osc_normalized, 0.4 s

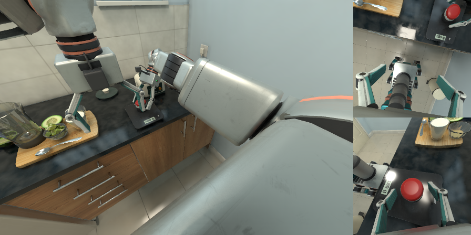R 675 -176 60, -25 60 -76, 92 38 0, 95. L 417 -35 233, 0 0 -100, 0 -100 0, 144. Camera 114 -45 485, 59 -39 -71, -55 -83 0

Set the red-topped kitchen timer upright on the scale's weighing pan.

[-0.005, -0.189, 0.409, 0.000, 0.000, 0.000, -1.00, 0.000, 0.000, 0.000, 0.000, 0.000, 0.000, -1.00]
